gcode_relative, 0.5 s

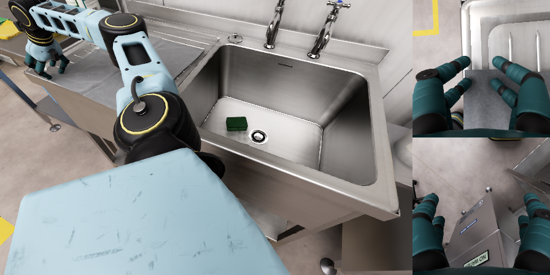R 418 -242 1033, 0 0 -100, 0 100 0, 112, tips 19 -66 131, 19 66 131, -19 66 131, -19 -66 131. L -243 802 924, -39 32 -86, 74 67 -9, 29, tips 19 22 131, 19 -22 131, -19 -22 131, -19 22 131. Camera 76 71 1302, 20 56 -80, 94 -34 0

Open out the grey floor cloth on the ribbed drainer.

T1 G91 G1 X0.2 Y-0.4 Z-0.1
T2 G91 G1 X0.3 Y-0.5 Z1.5 A0.0 B0.0 C0.0 S29.3
